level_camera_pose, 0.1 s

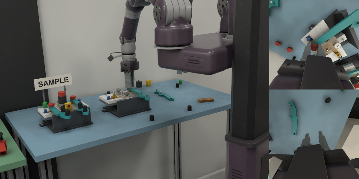R 225 406 1739, 0 100 0, 72 0 69, 32. L -43 431 1604, -1 100 0, -36 0 -93, 24. Base. Camera 527, -1 27 96, 100 5 0
R556601685500600500572500569032 L489608651499600500464500407024 B500500500

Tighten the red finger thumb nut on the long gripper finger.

R554599680500600500571500570032 L489607651499600501463501407039
